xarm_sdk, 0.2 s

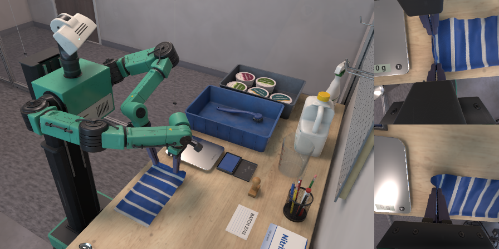R 501 36 942, -5 0 -100, 0 -100 0, 2. L 404 34 942, 34 -1 -94, 0 -100 1, 3. Camera 936 -700 1807, -38 71 -60, 87 49 3
right.set_servo_cartesian([500.7, 36.2, 941.7, 179.9, 2.8, 0.2])
right.set_gripper_position(24)
left.set_servo_cartesian([404.0, 33.6, 942.5, 179.5, -19.8, 0.1])
left.set_gripper_position(32)

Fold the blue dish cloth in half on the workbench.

right.set_servo_cartesian([500.9, 49.5, 927.0, 179.9, 2.4, 0.2])
right.set_gripper_position(0)
left.set_servo_cartesian([404.3, 47.3, 926.7, 180.0, -19.7, -0.2])
left.set_gripper_position(34)
